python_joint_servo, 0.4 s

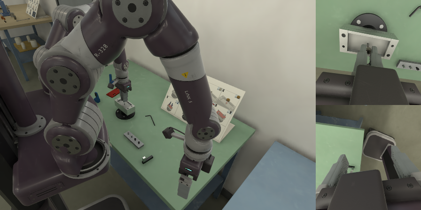R joints 31 12 22 123 0 24 26, 308 -337 1086, 0 0 -100, -84 -54 0, 94. L joints 26 40 36 96 1 8 -13, 360 336 912, -1 -1 -100, 25 -97 0, 11. Torso joints 852. Base. Camera 59 -560 1602, 40 68 -62, 87 -49 3
right.servo_j([0.545, 0.207, 0.379, 2.145, 0.003, 0.413, 0.450])
right.gripper.move(0.094)
left.servo_j([0.458, 0.704, 0.629, 1.679, 0.015, 0.136, -0.220])
left.gripper.move(0.011)
torso.move(0.852)
base.move(0.000, 0.000, 0.000)

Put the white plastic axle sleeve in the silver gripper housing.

right.servo_j([0.545, 0.206, 0.380, 2.147, 0.001, 0.412, 0.453])
left.servo_j([0.465, 0.730, 0.634, 1.659, 0.017, 0.121, -0.232])
left.gripper.move(0.000)
